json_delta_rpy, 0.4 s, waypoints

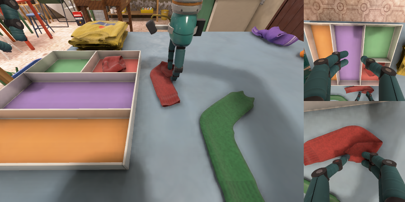R 482 -71 20, 5 -1 -100, 100 -6 5, 35, tips 0 -27 146, 12 26 147, -12 25 147. L 410 272 139, 1 0 -100, 100 -3 1, 30, tips 0 24 146, 12 -23 147, -12 -22 147. Base. Head 0 49. Camera 186 0 212, 66 0 -75, 0 -100 0

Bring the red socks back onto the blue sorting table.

{"right": {"position": {"x": -0.6, "y": 0.1, "z": -4.8}, "rotation": {"roll": 0.2, "pitch": 0.2, "yaw": 0.2}, "thumb": {"thumb_x": 0.0, "thumb_y": -0.1, "thumb_z": 0.0}, "index": {"index_x": 0.0, "index_y": 0.2, "index_z": 0.0}, "middle": {"middle_x": 0.0, "middle_y": -0.9, "middle_z": 0.0}}, "left": {"position": {"x": 0.1, "y": -0.6, "z": -0.1}, "thumb": {"thumb_x": 0.0, "thumb_y": -0.3, "thumb_z": -0.4}, "index": {"index_x": 0.0, "index_y": -0.4, "index_z": 0.2}, "middle": {"middle_x": 0.0, "middle_y": -0.2, "middle_z": -0.1}}, "base": {"forward": 0.0, "left": -0.1, "turn_left": 0.0}}
